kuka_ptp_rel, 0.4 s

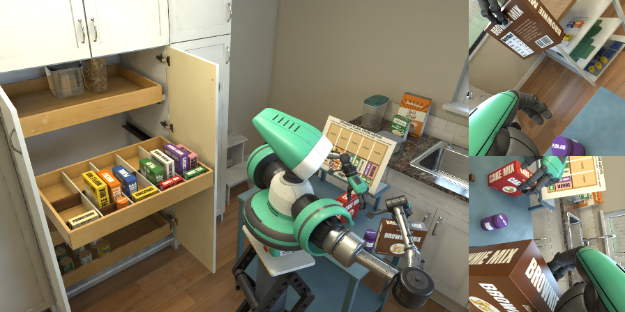R joints 70 68 -62 134 61 -65 -3, 441 -162 1170, 44 -26 -86, 50 87 -1, 47, tips 16 16 124, 24 78 125, 7 78 125, -10 42 56, -22 42 51. L joints 68 58 -72 104 101 -58 -48, 461 134 1064, 12 -3 -99, -12 99 -5, 66, tips 15 -7 125, 24 -87 125, 7 -87 125, -10 -40 66, -22 -39 60. Torso joints 390. Base. Camera -652 -989 2153, 34 79 -50, 93 -37 4

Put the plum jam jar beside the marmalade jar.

R: PTP_REL {A1 -0.01, A2 -0.14, A3 -0.05, A4 -0.11, A5 -0.08, A6 -0.04, A7 0.00}
R: GRIP(32.0)
L: PTP_REL {A1 -1.71, A2 -17.51, A3 -1.45, A4 -26.80, A5 6.49, A6 -2.98, A7 -15.28}
L: GRIP(66.1)
